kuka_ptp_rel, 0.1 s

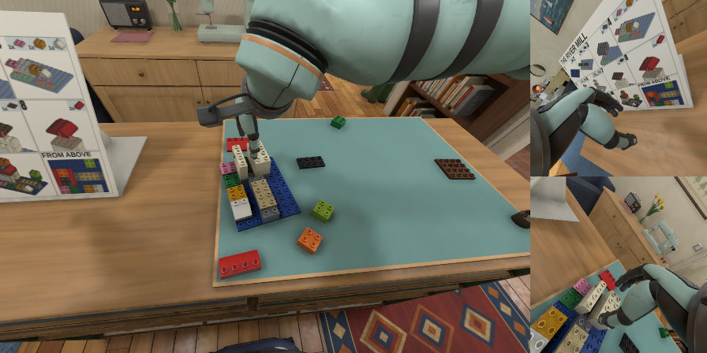R joints 133 57 -88 115 -125 87 -125, 529 -32 111, 0 -1 -100, 98 19 0, 52, tips 13 6 105, 18 71 105, 4 71 105. L joints 153 104 -103 136 131 -125 139, 437 322 151, 0 0 -100, -77 -64 0, 44, tips 12 -11 104, 18 -67 105, 3 -67 105. Torso joints 105. Base. Head -9 32. Camera 252 -12 345, 62 -13 -77, -14 -99 5

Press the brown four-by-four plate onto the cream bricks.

R: PTP_REL {A1 -0.34, A2 3.30, A3 -0.16, A4 2.05, A5 -0.04, A6 -0.30, A7 -0.51}
R: GRIP(44.5)
R: SET_thumb({thumb_x 0.5, thumb_y 4.7, thumb_z -1.0})
R: SET_index({index_x -0.2, index_y -1.5, index_z -0.5})
L: PTP_REL {A1 -0.02, A2 0.05, A3 0.00, A4 -0.01, A5 -0.04, A6 0.03, A7 -0.06}
L: GRIP(44.2)
